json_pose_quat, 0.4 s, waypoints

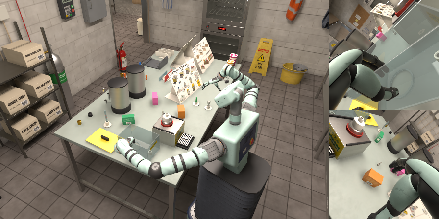R 383 -311 324, -1 0 -100, 87 50 -1, 81, tips 13 -25 95, 18 104 95, 3 105 97. L 581 350 121, 14 -25 -96, -47 84 -29, 34, tips 12 -16 104, 18 -63 105, 3 -62 105. Base. Camera -314 1077 1314, 51 -61 -61, -77 -64 0
{"right": {"position": [0.383, -0.311, 0.324], "rotation": [0.003, -0.502, -0.865, 0.001], "gripper": 0.081, "thumb": [0.013, -0.025, 0.095], "index": [0.018, 0.104, 0.095], "middle": [0.003, 0.105, 0.097]}, "left": {"position": [0.581, 0.350, 0.121], "rotation": [0.038, -0.249, 0.957, -0.143], "gripper": 0.034, "thumb": [0.012, -0.016, 0.104], "index": [0.018, -0.063, 0.105], "middle": [0.003, -0.062, 0.105]}, "base": [0.000, 0.000, 0.000]}

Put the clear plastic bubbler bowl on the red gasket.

{"right": {"thumb": [0.013, -0.026, 0.094], "middle": [0.003, 0.105, 0.096]}, "left": {"position": [0.581, 0.350, 0.096], "rotation": [0.038, -0.249, 0.957, -0.142], "thumb": [0.013, -0.016, 0.104]}}
